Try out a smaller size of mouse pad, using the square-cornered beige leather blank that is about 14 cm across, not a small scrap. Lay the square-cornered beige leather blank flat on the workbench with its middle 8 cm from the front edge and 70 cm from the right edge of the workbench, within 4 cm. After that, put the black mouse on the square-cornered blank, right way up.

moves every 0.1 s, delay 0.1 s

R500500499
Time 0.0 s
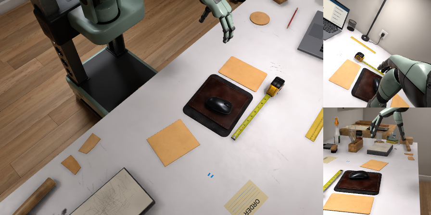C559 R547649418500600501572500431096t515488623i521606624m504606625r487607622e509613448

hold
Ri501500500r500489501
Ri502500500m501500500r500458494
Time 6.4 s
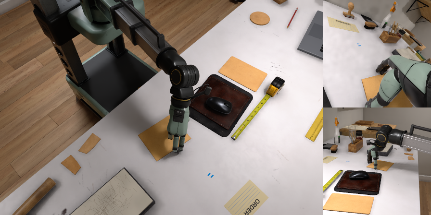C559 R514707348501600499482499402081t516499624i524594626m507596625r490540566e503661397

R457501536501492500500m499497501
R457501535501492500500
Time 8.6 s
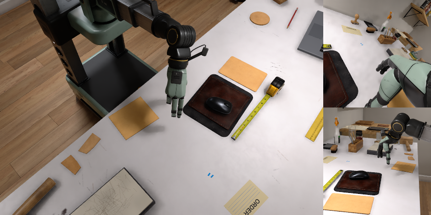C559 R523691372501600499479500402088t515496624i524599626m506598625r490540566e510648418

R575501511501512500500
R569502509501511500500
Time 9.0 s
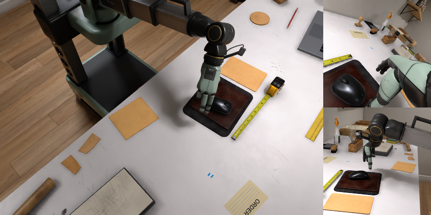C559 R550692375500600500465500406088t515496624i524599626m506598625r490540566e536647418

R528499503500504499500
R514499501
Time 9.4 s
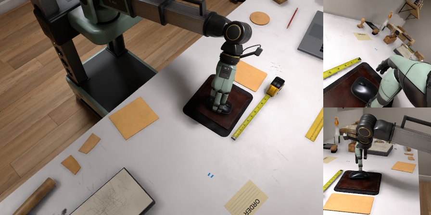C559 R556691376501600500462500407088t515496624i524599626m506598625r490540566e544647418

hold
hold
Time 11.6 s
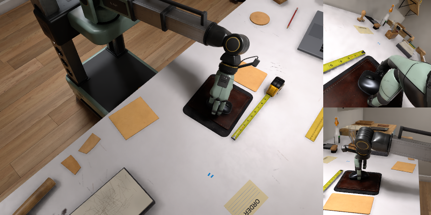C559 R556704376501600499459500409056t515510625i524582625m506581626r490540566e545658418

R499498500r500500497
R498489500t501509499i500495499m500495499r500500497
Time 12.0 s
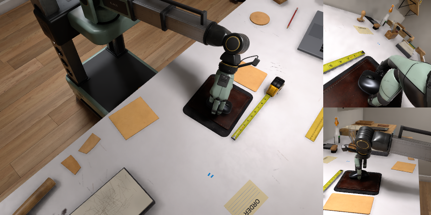C559 R556701376501600499459500409054t515511624i524581625m506580625r490540562e545655418

R464471494500507500500r500500497
R448480492500509500500
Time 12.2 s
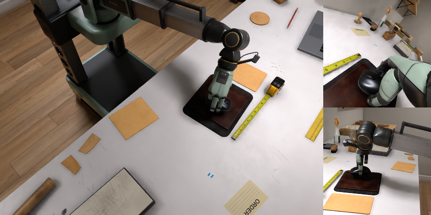C559 R548695375501600499454500411054t516511624i523580625m506579625r490540559e541651417

R438490491500511500500m500496499r500501497
R433498490500511500500
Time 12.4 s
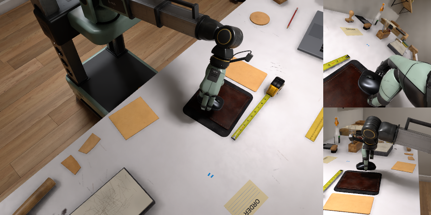C559 R537693373501600499448500414054t516511624i523580625m506579625r490541558e533649416

R431500489500512500500
R430499489500512500500r500501499
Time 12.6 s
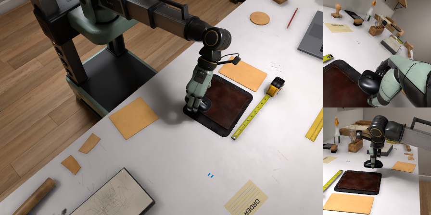C559 R525694372501600499443500418054t516511624i523580625m506579625r490541557e524649415

R430499489500512501500
R430499491500512501500
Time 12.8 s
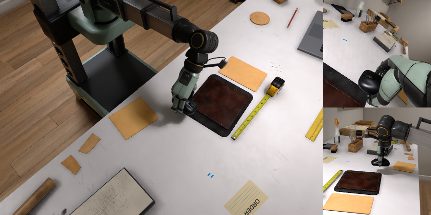C559 R513693370501600499437500423054t516511624i523580625m506579625r490542556e515649413

R431499492500512501500t500509499r499501499
R432499493500512500500
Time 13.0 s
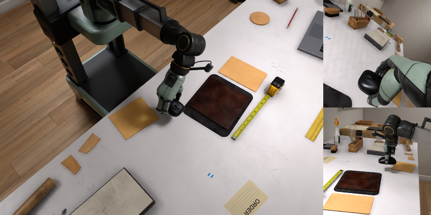C559 R504693369501600499433500426054t516511624i523580625m506579625r490542556e505650411

R433501492500512500500
R437506493500512501500
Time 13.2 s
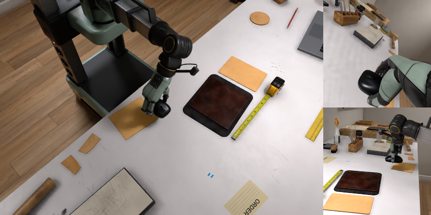C559 R489694368502600499426501432054t515511624i523580625m506579625r489543556e496650410

R444512493500510501500
R460521495500507501500
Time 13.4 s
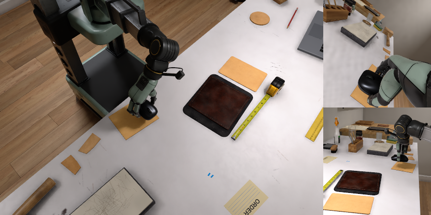C559 R480696367501600499422500437054t515511624i523580625m506579625r489543556e489651408

R476527496500504501500
R490527498
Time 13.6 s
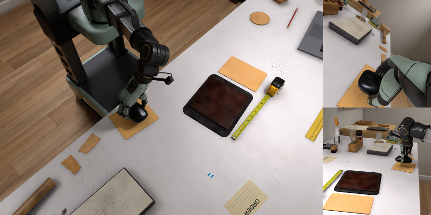C559 R476701366501600499421500439054t515511624i523580625m506579625r489543556e485655407

R497522498
R500512499
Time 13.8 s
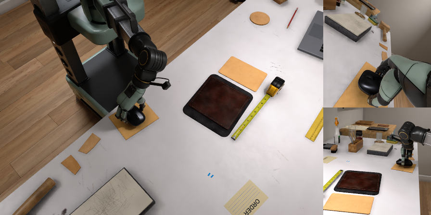C559 R475705366500600499421500439054t515511624i523580625m506579625r489543556e484659407

R501505499500500500500
hold
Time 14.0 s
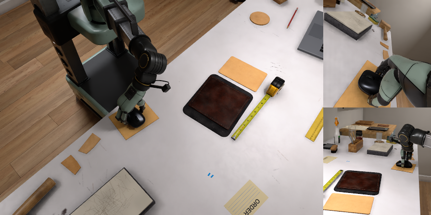C559 R476706366500600499421500439054t515511624i523580625m506579625r489543556e484660407

hold
hold
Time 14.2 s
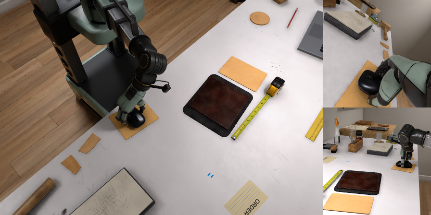C559 R476706366500600499421500439054t515511624i523580625m506579625r489543556e484660407

R501500500t500507500i500497500m500497500
Rt500502500i500499500m500499500
Rt500499500i500501500m500501500
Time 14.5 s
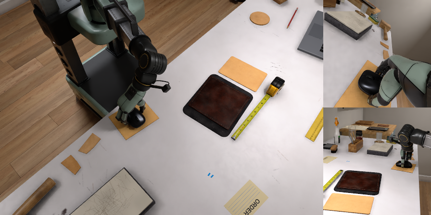C559 R476706366500600499421500439055t515511624i523581625m506580625r489543556e484660407

R500498500
R500495500t500499500i500501500m500501500
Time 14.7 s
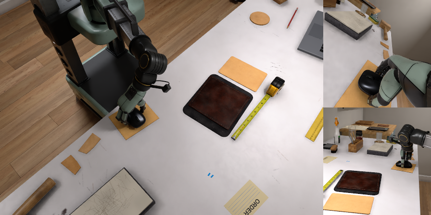C559 R476706366500600499421500439057t515509624i523582625m506581625r489543556e484660407

R500490500t500499500i500501500m500501500
R500482500t500497500i500503500m500503500
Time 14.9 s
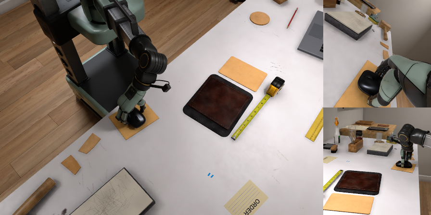C559 R476704366500600499421500439059t515508624i523583625m506582625r489543556e484659407

R500473500t500494500i500507500m500508500r500499503
R500463501t500492500i500509500m500510500r500499505
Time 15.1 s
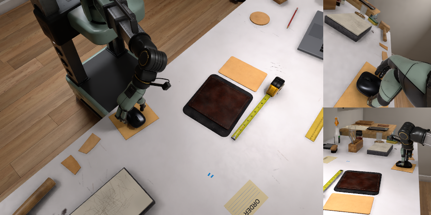C559 R476699366500600499421500439067t515505624i523587625m506587625r489542557e484656407

R500455501t500493500i500509500m500509500r501499505
R500452501r501499506
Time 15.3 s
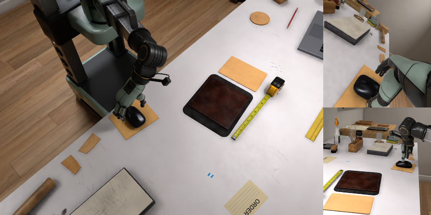C559 R476693366500600499421500439076t515501624i523592625m506592625r490542560e484650407

R500453500
R500460500m500501500r500499504
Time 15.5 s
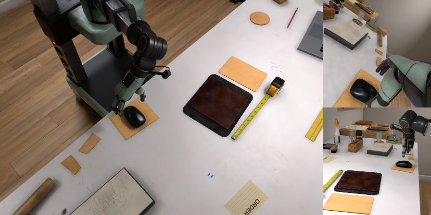C559 R476683366501600499421500439080t515499624i523594625m506594625r490541564e485642407

R500469499
R500482499
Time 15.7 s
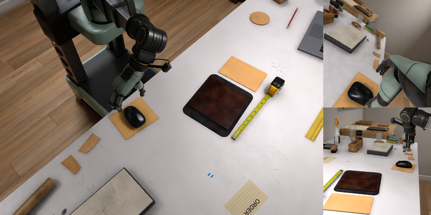C559 R476678366501600499421500439080t515499624i523594625m506594625r490540566e485637407

hold
hold
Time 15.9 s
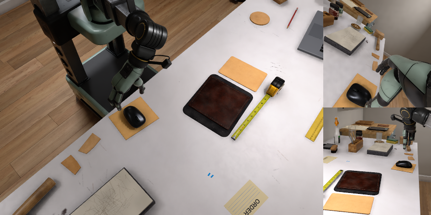C559 R476677366500600499421500439080t515499624i523594625m506594625r490540566e485636406

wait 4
R501500499
hold
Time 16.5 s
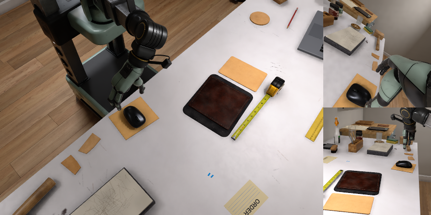C559 R476677366500600499421500439080t515499624i523594625m506594625r490540566e485636406

hold
R500500500
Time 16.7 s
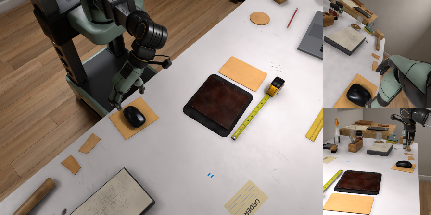C559 R476677366500600499421500439080t515499624i523594625m506594625r490540566e485636406

hold
hold
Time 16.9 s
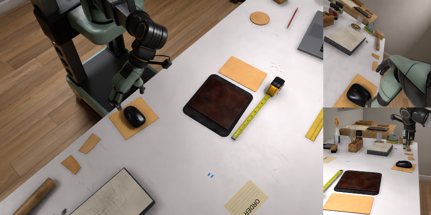C559 R476677366500600499421500439080t515499624i523594625m506594625r490540566e485636406

hold
hold
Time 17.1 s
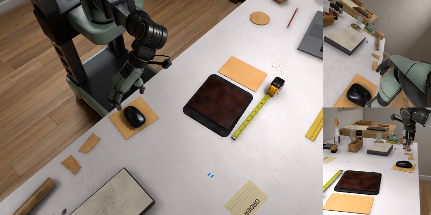C559 R476677366500600499421500439080t515499624i523594625m506594625r490540566e485636406

hold
hold
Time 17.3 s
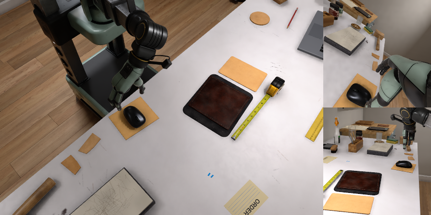C559 R476677366500600499421500439080t515499624i523594625m506594625r490540566e485636406

done
